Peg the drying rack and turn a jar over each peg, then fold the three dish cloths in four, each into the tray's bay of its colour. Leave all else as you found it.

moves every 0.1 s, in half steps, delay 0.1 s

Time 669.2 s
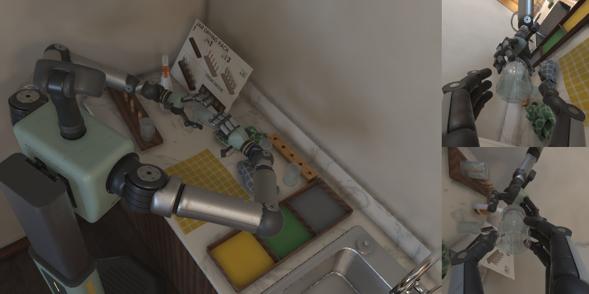C550 R517798524430496572490402486051t500462645i523523647m500530646r477521646e548764401 L502797535590507456476591465083t500551645i523451647m500451647r477451647e363766567

hold
L497498498
hold
Lt500498500i500501500m500501500r500501500
Lt500495500i500504500m500504500r500504500
hold
Li500504500m500505500r500504500
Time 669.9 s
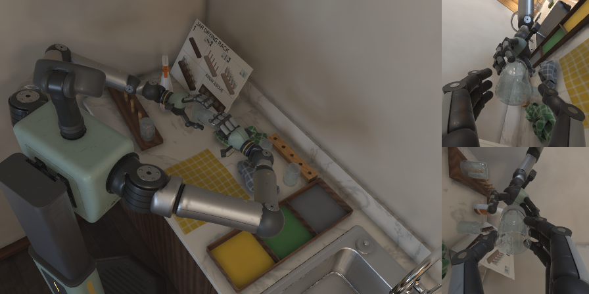C550 R517798524430496572490402486051t500462645i523523647m500530646r477521646e548764401 L502797535590507457476591465079t500549645i523453647m500452647r477453647e364766567

Li500505500m500505500r500505500
Lt500498500i500505500m500505500r500505500
Lt500498500i500505500m500505500r500505500
Lt500497500i500505500m500505500r500505500
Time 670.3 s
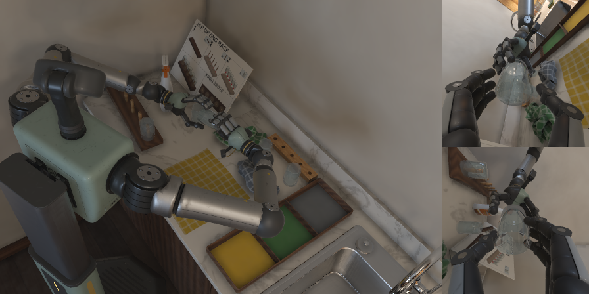C550 R517798524430496572490402486051t500462645i523523647m500530646r477521646e548764401 L502797535590507457476591465071t500546645i523458647m500458647r477458647e364766567

Lt500495500i500505500m500505500r500505500
Lt500495500i500505500m500505500r500505500
Lt500495500i500505500m500505500r500505500
Lt500495500i500505500m500505500r500505500
